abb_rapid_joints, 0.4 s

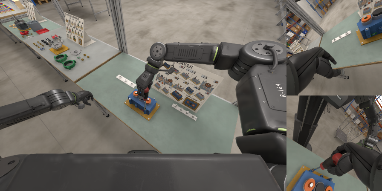R joints 96 27 -102 96 130 -69 -78, 417 -8 1146, 0 -1 -100, -71 70 -1, 26, tips 12 20 104, 21 59 105, 5 57 104, -8 34 54, -18 33 48. L joints 44 87 -71 127 41 -42 51, 422 325 1042, 0 0 -100, -99 17 0, 10, tips 13 -24 105, 13 -56 106, 5 -37 62, -9 -34 55, -18 -33 50. Torso joints 894. Base. Head 0 56. Camera 126 4 1552, 56 0 -83, 0 -100 0
T_ROB_R: MoveAbsJ [95.5,26.7,-102.4,95.5,130.0,-68.6,-77.6], vmax, fine, tool0;
T_ROB_R: g_MoveTo 25.5;
T_ROB_R: Set_thumb [11.6,19.7,103.9];
T_ROB_R: Set_index [20.6,59.1,105.1];
T_ROB_R: Set_middle [5.0,56.6,104.3];
T_ROB_R: Set_ring [-8.3,33.8,53.9];
T_ROB_R: Set_little [-17.7,33.3,48.2];
T_ROB_L: MoveAbsJ [43.7,86.7,-70.8,126.7,41.3,-41.8,50.6], vmax, fine, tool0;
T_ROB_L: g_MoveTo 9.9;
T_ROB_L: Set_thumb [13.0,-23.7,105.0];
T_ROB_L: Set_index [12.7,-55.7,105.7];
T_ROB_L: Set_middle [5.4,-36.7,62.3];
T_ROB_L: Set_ring [-8.5,-33.9,55.3];
T_ROB_L: Set_little [-18.1,-33.2,49.7];
Set_torso [894.5];
Set_base [0.0,0.0,0.0];
Set_head [0.0,55.9];

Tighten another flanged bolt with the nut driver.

T_ROB_R: MoveAbsJ [114.8,32.5,-124.2,117.9,105.7,-26.8,-8.0], vmax, fine, tool0;
T_ROB_R: g_MoveTo 9.9;
T_ROB_R: Set_thumb [15.5,43.3,96.4];
T_ROB_R: Set_index [18.6,46.4,101.9];
T_ROB_R: Set_middle [4.7,46.9,101.1];
T_ROB_R: Set_ring [-8.3,33.8,51.1];
T_ROB_R: Set_little [-17.7,33.3,45.9];
T_ROB_L: MoveAbsJ [43.8,86.8,-70.7,126.6,42.0,-41.8,50.1], vmax, fine, tool0;
T_ROB_L: g_MoveTo 9.6;
T_ROB_L: Set_thumb [12.8,-23.2,105.0];
T_ROB_L: Set_index [12.6,-55.4,105.7];
T_ROB_L: Set_middle [5.3,-36.0,61.7];
T_ROB_L: Set_ring [-8.6,-33.9,55.0];
T_ROB_L: Set_little [-18.1,-33.3,49.7];
Set_torso [892.3];
Set_base [0.0,-0.1,0.0];
Set_head [-0.1,55.9];
